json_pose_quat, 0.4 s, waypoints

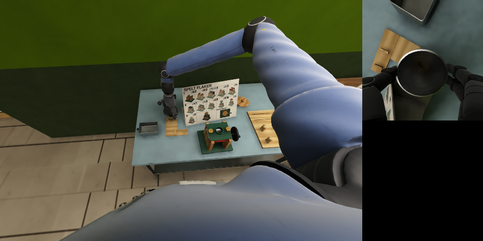R 734 -61 82, 0 0 -100, 95 31 0, 105, tips 0 -66 177, 15 62 178, -15 62 178. Base. Camera 128 -19 892, 53 -11 -84, -20 -98 0
{"arm": {"position": [0.734, -0.061, 0.082], "rotation": [0.002, -0.587, -0.809, -0.001], "gripper": 0.105, "thumb": [0.000, -0.066, 0.177], "index": [0.015, 0.062, 0.178], "middle": [-0.015, 0.062, 0.178]}, "base": [0.000, 0.000, 0.000]}

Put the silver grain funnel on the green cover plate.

{"arm": {"position": [0.732, -0.061, 0.125], "gripper": 0.090, "thumb": [0.000, -0.048, 0.177], "index": [0.015, 0.047, 0.178], "middle": [-0.015, 0.047, 0.178]}}
